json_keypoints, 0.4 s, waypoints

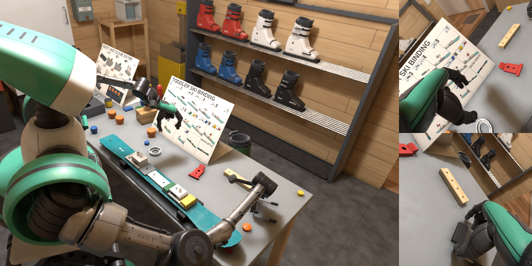R 641 -97 35, 2 1 -100, 64 77 2, 40, tips 15 9 124, 15 85 125, 6 44 74, -10 40 66, -21 39 59. L 436 301 171, 1 1 -100, -100 1 -1, 60, tips 15 -9 124, 24 -84 125, 6 -84 126, -10 -40 66, -21 -39 60. Base. Camera 127 -669 817, 35 76 -55, 92 -39 5
{"right": {"points": [639.3, -98.5, 155.1, 622.0, -120.4, 34.5, 660.6, -74.0, 35.7], "thumb": [15.2, 8.9, 123.9], "index": [15.2, 84.9, 125.5], "middle": [6.2, 43.7, 74.4], "ring": [-9.7, 40.1, 66.0], "little": [-21.5, 38.8, 59.5]}, "left": {"points": [434.8, 300.5, 290.5, 395.4, 301.8, 170.3, 475.9, 301.1, 170.8], "thumb": [14.6, -8.7, 124.5], "index": [23.7, -84.2, 125.2], "middle": [6.3, -84.3, 125.5], "ring": [-9.7, -40.0, 66.1], "little": [-21.1, -38.7, 59.9]}, "base": [0.0, 0.0, 0.000]}

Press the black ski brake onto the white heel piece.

{"right": {"points": [637.9, -96.3, 149.1, 620.2, -118.0, 28.6, 659.8, -71.9, 29.8], "thumb": [15.3, 8.5, 123.7], "index": [15.3, 85.6, 125.5], "middle": [6.2, 43.7, 74.6], "ring": [-9.7, 40.1, 66.2], "little": [-21.3, 38.9, 59.6]}, "left": {"points": [434.7, 300.3, 290.7, 395.2, 301.6, 170.4, 475.8, 300.9, 171.0], "thumb": [14.6, -8.8, 124.5], "index": [23.6, -84.7, 125.1], "middle": [6.3, -84.4, 125.5], "ring": [-9.8, -40.1, 66.1], "little": [-20.8, -38.7, 60.0]}}
